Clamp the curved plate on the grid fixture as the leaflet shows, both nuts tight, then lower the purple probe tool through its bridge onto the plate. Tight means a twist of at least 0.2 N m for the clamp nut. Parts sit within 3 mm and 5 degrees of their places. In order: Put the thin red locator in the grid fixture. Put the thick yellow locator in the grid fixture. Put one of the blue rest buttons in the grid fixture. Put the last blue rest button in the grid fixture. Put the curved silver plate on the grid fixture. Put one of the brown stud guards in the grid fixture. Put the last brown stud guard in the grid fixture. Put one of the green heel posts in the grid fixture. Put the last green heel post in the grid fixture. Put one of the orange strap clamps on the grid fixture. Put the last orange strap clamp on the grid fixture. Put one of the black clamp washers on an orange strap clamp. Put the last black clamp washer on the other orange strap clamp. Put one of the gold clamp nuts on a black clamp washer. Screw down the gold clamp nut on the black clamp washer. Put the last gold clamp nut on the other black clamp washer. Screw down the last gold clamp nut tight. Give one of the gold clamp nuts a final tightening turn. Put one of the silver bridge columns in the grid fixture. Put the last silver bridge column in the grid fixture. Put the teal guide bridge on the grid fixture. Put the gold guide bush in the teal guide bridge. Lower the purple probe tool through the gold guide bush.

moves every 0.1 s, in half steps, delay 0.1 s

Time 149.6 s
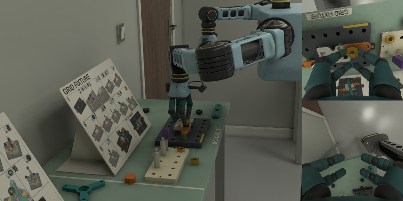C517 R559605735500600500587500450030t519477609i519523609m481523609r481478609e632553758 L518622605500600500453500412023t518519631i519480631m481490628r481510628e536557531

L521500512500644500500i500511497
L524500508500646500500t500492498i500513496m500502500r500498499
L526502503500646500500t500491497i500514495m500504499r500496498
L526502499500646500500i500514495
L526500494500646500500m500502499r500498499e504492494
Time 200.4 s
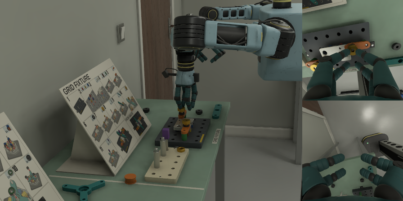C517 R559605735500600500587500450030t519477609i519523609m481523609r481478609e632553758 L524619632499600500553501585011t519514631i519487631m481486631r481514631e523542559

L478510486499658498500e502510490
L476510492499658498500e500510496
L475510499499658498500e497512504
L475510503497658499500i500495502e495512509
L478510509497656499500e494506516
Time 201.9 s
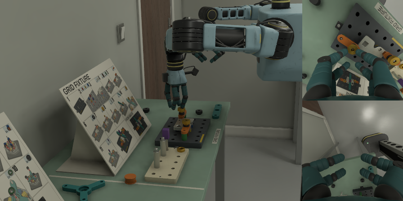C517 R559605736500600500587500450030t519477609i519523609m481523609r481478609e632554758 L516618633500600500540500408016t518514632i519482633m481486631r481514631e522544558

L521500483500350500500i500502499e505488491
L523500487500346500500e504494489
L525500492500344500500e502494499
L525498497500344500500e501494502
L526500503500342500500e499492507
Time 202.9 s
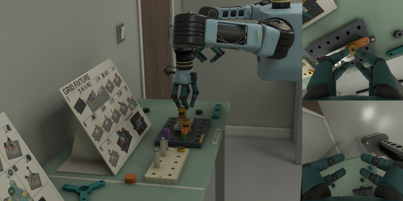C517 R559605735500600500587500450030t519477609i519523609m481523609r481478609e632553758 L524618632500600499556500583012t519514631i519486631m481486631r481514631e523540559

L502498523501342502500e495494527
L497498521501342502500e496494524
L492498520500342500500e497492526
L486500518502344499500
L483500515500344500500
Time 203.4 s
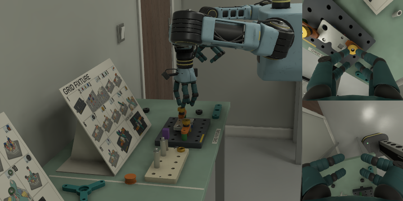C517 R559605736500600500587500450030t519477609i519523609m481523609r481478609e632553758 L524618637500600499451500587012t519514631i519486631m481486631r481514631e522539564

L480500510501344502500
L478500504500344500500
L478500500500344500500e501490506
L477500493500342500500
L479498488500342500500
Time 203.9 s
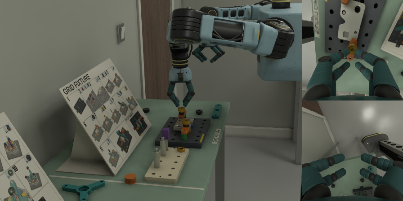C517 R559605736500600500587500450030t519477609i519523609m481523609r481478609e632553758 L520618639500600500400500495012t519514631i519486631m481486631r481514631e522538567

L481498483501344502500
L486498480500354500500
L490500480500374500500e506488488
L495500485500408500500
L497500490500446500500
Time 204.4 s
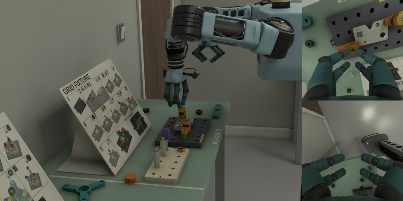C517 R559605735500600500587500450030t519477609i519523609m481523609r481478609e632553758 L516618636500600500456500410012t519514631i519486631m481486631r481514631e523536565

hold
hold
hold
hold
L501506497
L502514499
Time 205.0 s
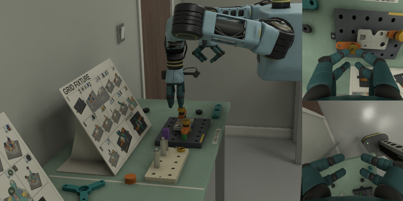C517 R559605736500600500587500450030t519477609i519523609m481523609r481478609e632553758 L516618635500600500478500402012t519514631i519486631m481486631r481514631e523535564

L502516499500506500500
L503514501500516500500
L504510503500538500500
L505510506501564502500
L510510511501598502500
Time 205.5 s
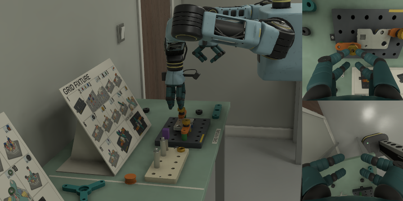C517 R559605735500600500587500450030t519477609i519523609m481523609r481478609e632553758 L516620636501600500470500404012t519514630i519486631m481486631r481514631e522536565

L515510513501628502500
L520510513500646500500t499500501e495512513
L522510509500654500500i500501501e496510511
L525510506500658500500e496510506
R501498497 L527510500502658499500t500501501e497510499
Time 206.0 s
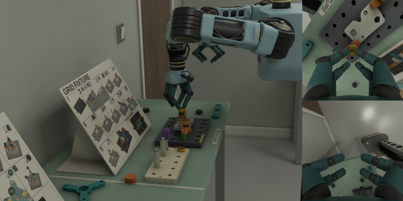C517 R559605736500600500587500450030t519477609i519523609m481523609r481478609e632553758 L518620639500600499409500459012t518513631i519485631m481486631r481514631e522538567

L526510494502658499500t500501501
L525510488502658499500
L523510482502658499500
L519510480502658499500
L513510476501658497500e502508477
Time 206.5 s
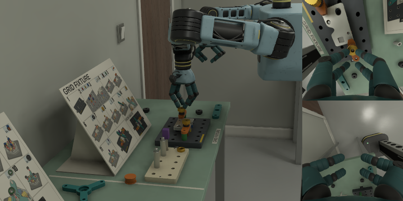C517 R559605736500600500587500450030t519477609i519523609m481523609r481478609e632553758 L523620638499600499422500563012t519514631i519486631m481486631r481514631e522539566

L509510473501658497500t500502501e503508474
L502510472501658497500e504508476
L498510472501658497500e504510471
L491510473499658498500e504510476
L489510477499658498500e503512479
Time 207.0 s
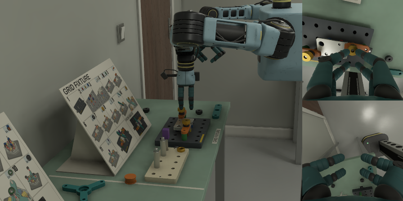C517 R559605735500600500587500450030t519477609i519523609m481523609r481478609e632553758 L525620634499600500522500598011t518514631i519486631m481486631r481514631e522540561

L483510479499658498500e503510483
L481510483499658498500e502510486
L479510488499658498500e501508493
L477510493497658499500i500499501
L478510500498658501500i500498501
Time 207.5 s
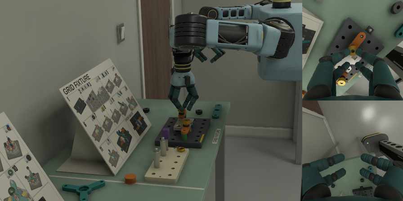C517 R559605735500600500587500450030t519477609i519523609m481523609r481478609e632553758 L521620630500600501597500524010t519514631i519487631m481486631r481514631e523541557

L478510504498658501500
L480510510498658501500
L482510513498654501500e493508521
L486508513498630501500i500497501
L492506511498600501500t500502502
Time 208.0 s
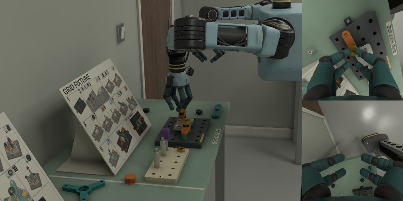C517 R559605735500600500587500450030t519477609i519523609m481523609r481478609e632553758 L517620632500600501565500424010t519514631i519487631m481486631r481514631e523543558

L495498504499564503500
L498490501499530503500i500496501
L500490496501490502500
L505490491501452502500t499502500i500500499
L510494484501410502500t500499499
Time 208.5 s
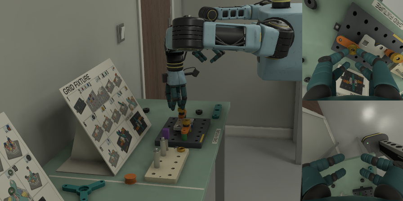C517 R559605736500600500587500450030t519477609i519523609m481523609r481478609e632553758 L516619633501600500527500404015t519515633i519484632m481486631r481514631e522543560

L514496482500376500500t500498498e506488488
L518498482500356500500i500501500
L522498485500348500500
L523500489500344500500
L526500494500344500500e502492499
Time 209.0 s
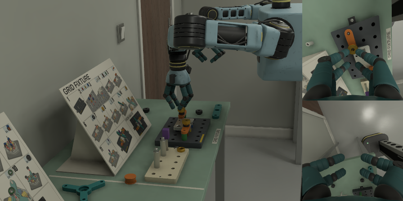C517 R559605735500600500587500450030t519477609i519523609m481523609r481478609e632553758 L518618630500600500589500454012t519514631i519486631m481486631r481514631e523541557

L527500500500342500500e500490504
L525500506500342500500e499488512
L522500509500342500500e497490517
L520500515500344500500e496490520
L516500519500344500500e495490522
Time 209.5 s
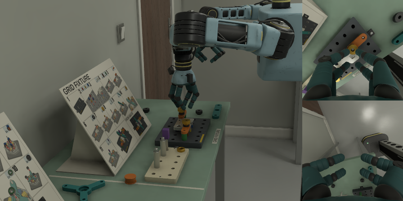C517 R559605735500600500587500450030t519477609i519523609m481523609r481478609e632553758 L523618631500600500580500560012t519514631i519486631m481486631r481514631e523539558

L510500522500344500500e495492527
L504498522500342500500e495492527
L500498522500342500500e496492524
L494498520501344502500e497492526
L491500518501344502500e498492523
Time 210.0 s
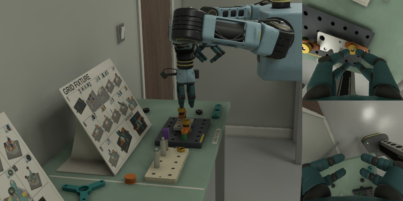C517 R559605736500600500587500450030t519477609i519523609m481523609r481478609e632553758 L525618635500600499482501598012t519514631i519486631m481486631r481514631e522537563

L485500516500344500500e499492521
L482500513500342500500e500490518
L479500508500344500500e501490515
L479498501501344502500
L478498495501344502500
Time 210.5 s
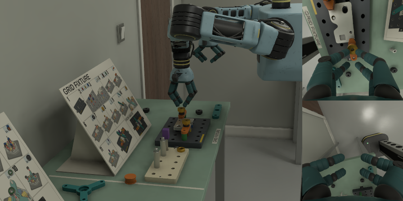C517 R559605736500600500587500450030t519477609i519523609m481523609r481478609e632553758 L521618639500600499404501527012t519514631i519486631m481486631r481514631e522535568

L478500491500342500500
L480500485500342500500
L482500482500346500500e505484493
L486498480500364500500e506482495
L491498482500388500500
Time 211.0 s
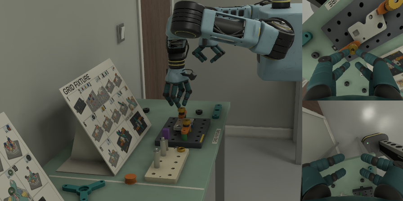C517 R559605736500600500587500450030t519477609i519523609m481523609r481478609e632553758 L517618638500600500433500426012t519514631i519486631m481486631r481514631e523533567

L497500488500428500500
hold
hold
hold
L503498496
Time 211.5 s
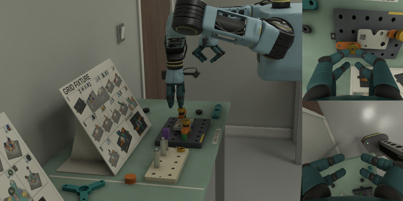C517 R559605736500600500587500450030t519477609i519523609m481523609r481478609e633553758 L516618636500600500478500403012t519514631i519486631m481486631r481514631e524531567

hold
hold
L501508497
L501516497
L501518497500506500500
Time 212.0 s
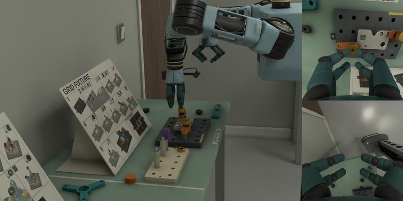C517 R559605736500600500587500450030t519477609i519523609m481523609r481478609e633553758 L516619636500600500478500403012t519514631i519486631m481486631r481514631e524531566

L502514499500514500500
L504510503501536502500
L505510506501562502500
L510510511500598500500
L515510513500628500500t500501501
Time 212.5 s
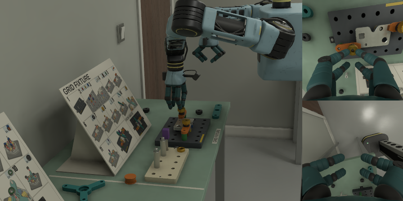C517 R559605735500600500587500450030t519477609i519523609m481523609r481478609e632553758 L516620637500600500456500410012t519514630i519486631m481486631r481514631e523533567

L520510513500648500500i500500501
L524510508503656501500e496514506
L526510503503658501500
L526510499502658499500
L525510492500656500500t500501501
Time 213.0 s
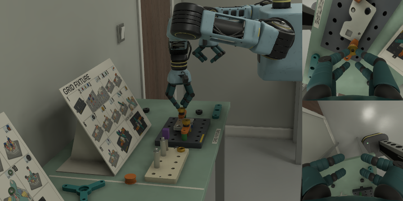C517 R559605736500600500587500450030t519477609i519523609m481523609r481478609e632553758 L520620639500600500400500491012t519514631i519486631m481486631r481514631e522535569

L525510488502658499500
L523510482502658499500e499510485
L518510478502658499500
L512510474501658497500
L508510471499658498500
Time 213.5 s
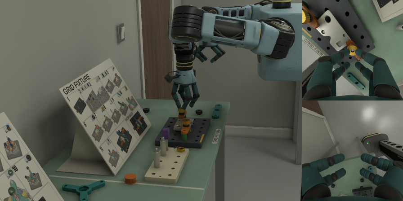C517 R559605736500600500587500450030t519477609i519523609m481523609r481478609e632553758 L524620637499600500448500585011t519514631i519486631m481486631r481514631e522537566

L502510472499658498500t499502502
L498510472499658498500e503510474
L493510472499658498500i500499502e504508476
L490510474499658498500e504508480
L484512477499656498500i500499501e502514481
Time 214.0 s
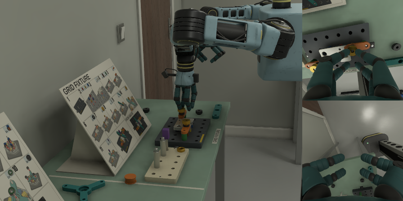C517 R559605736500600500587500450030t519477609i519523609m481523609r481478609e632553758 L524620632499600500553500585010t518513631i519487631m481486631r481514631e523538561

L482512482496656497500i500498501e500514487
L478512486496656497500t500503501e498516492
L476512492497658499500e498512496
L477512498497658499500e496508506
L477512502498658501500i500497501
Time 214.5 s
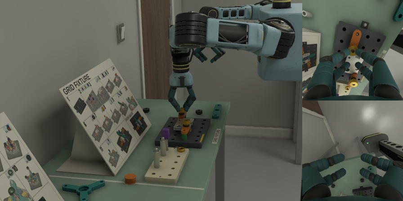C517 R559605736500600500587500450030t519477609i519523609m481523609r481478609e632553758 L520620630500600501600500491010t518514631i519487631m481486631r481514631e523540557

L479512508496658502500i500497500
L483512510496654502500t500503500i500496500
L487510511498630501500
L491506509498600501500
L495498504499562503500
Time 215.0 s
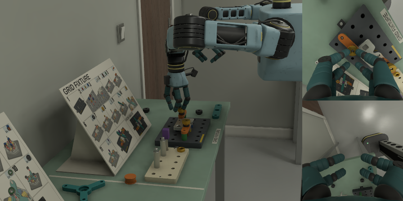C517 R559605736500600500587500450030t519477609i519523609m481523609r481478609e632553758 L516620633501600500543500410011t519514630i519487630m481486631r481514631e522542559

L498490501499530503500t500503502i500496502
L503486496499490503500t500498500i500501500m500504499r500496499e502488499
L505488493500452500500t500493498i500508498m500509497r500491497e503486496
L511492486500410500500t500498499i500501500m500499500r500501500e505486491
L514496482500378500500e506488488
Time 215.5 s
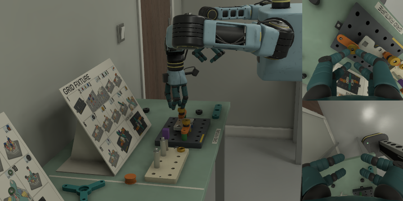C517 R559605736500600500587500450030t519477609i519523609m481523609r481478609e632553758 L516619633500600500540500408008t519512630i519489630m481491630r481509630e522541560

L517500481500358500500i500497501e506490488
L521500483500348500500
L523500489500346500500
L526500494500346500500
L527500500500346500500e501490506
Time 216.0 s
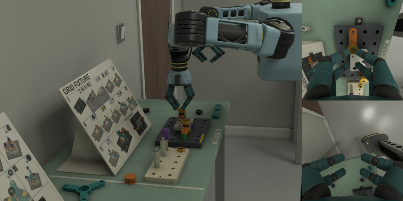C517 R559605735500600500587500450030t519477609i519523609m481523609r481478609e632553758 L519618630500600500599500484012t519514631i519486631m481486631r481514631e524539557

L525500506500344500500e499488512
L522498509500344500500e499486516
L520498513500344500500e498486523
L515500517500346500500
L512500521500346500500
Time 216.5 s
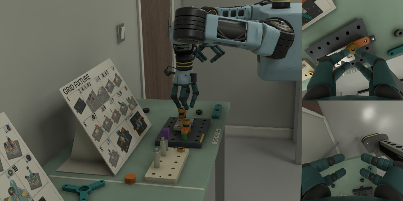C517 R559605735500600500587500450030t519477609i519523609m481523609r481478609e632553758 L524618632500600500559500581012t519514631i519486631m481486631r481514631e523537559

L506500522500346500500
L501500521500346500500
L494500520500344500500e498488528
L490498520501344502500
L485498516501344502500
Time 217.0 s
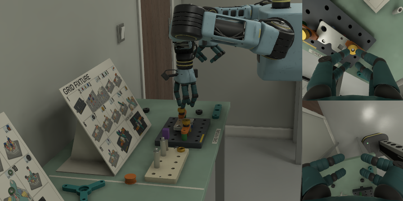C517 R559605736500600500587500450030t519477609i519523609m481523609r481478609e632553758 L524619636500600500455501589012t519514631i519486631m481486631r481514631e523535565

L484500512500346500500
L481500507500346500500e502488517
L478500504500346500500e502486514
L477498498500346500500e504484509
L477498493500348500500e504486505
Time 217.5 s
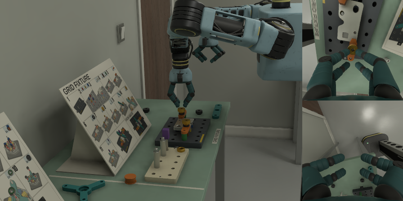C517 R559605736500600500587500450030t519477609i519523609m481523609r481478609e632553758 L520619639500600500400500500012t519514631i519486631m481486631r481514631e523533569

L481498489500366500500
L486500489501388502500
L493500490500428500500
L497500495500462500500
hold
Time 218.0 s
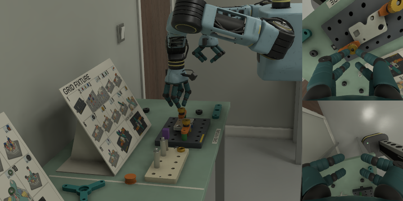C517 R559605735500600500587500450030t519477609i519523609m481523609r481478609e632553758 L517619638500600500431500428012t519514631i519486631m481486631r481514631e524530569

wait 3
L501500497t500502500i500498500m500498500r500502500
L501504497
L502510499m500499500r500501500
L502516499
L502514499
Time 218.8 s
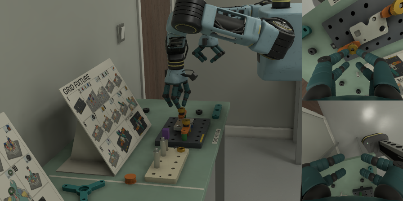C517 R559605736500600500587500450030t519477609i519523609m481523609r481478609e632553758 L517619638500600500433500425015t519516631i519485631m481484631r481516631e524530569

hold
hold
L503510496500508500500t500496500i500504500m500505500r500495500
L504514498500518500500
L507518501500542500500m500505500r500495500
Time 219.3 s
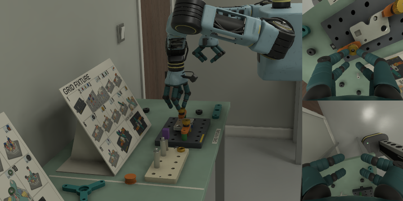C517 R559605735500600500587500450030t519477609i519523609m481523609r481478609e632553758 L517621638500600500433500426014t519516631i519485631m481485631r481515631e523531570

L511520504500566500500t500496500i500505500
L515522504502598499500
L520522504503624501500
L522522500503640501500t500495500i500500501e496518500
L524522495502648499500i500501500e496516497
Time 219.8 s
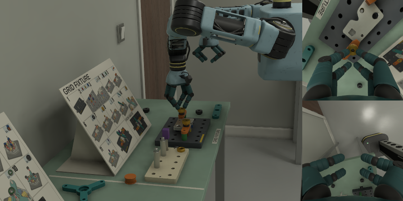C517 R559605736500600500587500450030t519477609i519523609m481523609r481478609e632553758 L519621639500600499405500467013t519515631i519485631m481490631r481510631e523533571

L524522490502650499500t500497500i500501500e497516493
L524522486502652499500t500489495i500519492m500517492r500483492e496518487
L522522481503652496500t500479489i500534481m500531480r500469480e497518479
L517520476503652496500t500475485i500540474m500534474r500466474e498518477
L512520474503652496500t500476487i500537476m500532476r500468476e499518474
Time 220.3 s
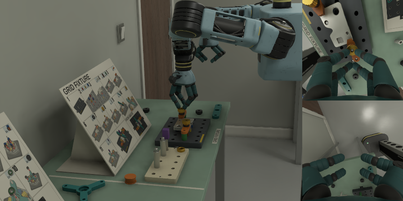C517 R559605736500600500587500450030t519477609i519523609m481523609r481478609e632553758 L523621638499600499425500566010t519512630i519486630m481495629r481505629e522534569

L507520472501650497500m500532476
L499520471501650497500t499476486i500538475m500532475r500468475
L495520471500652496500
L490520474500652496500
L484520477500652496500e502516477
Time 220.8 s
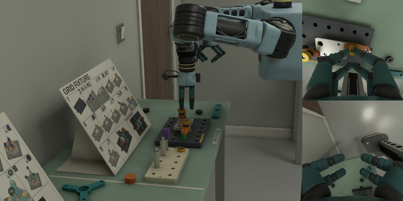C517 R560605735499600500587500450030t519477609i519523609m481523609r481478609e632553758 L525621634498600500521501598010t519512630i519486630m481495629r481505629e523536564

L481520480498652496500t500475485i500539473m500533473r500467473
L477520484498652496500
L475520490496652497500t500474485i500540472m500534472r500466472
L473520495496648497500e496518500
L478520500496628497500t499473484i500541471m500535471r500465471e495516503
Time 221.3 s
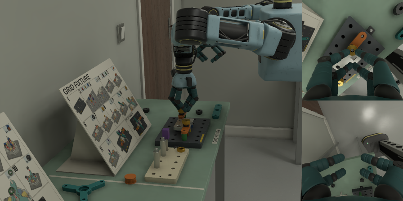C517 R560605735499600500587500450030t519477609i519523609m481523609r481478609e632553758 L522621630498600501596501529010t519512629i519486630m481495629r481505629e524538558

L481520502496602497500e495512507
L501502502500484500500
hold
hold
L502502499
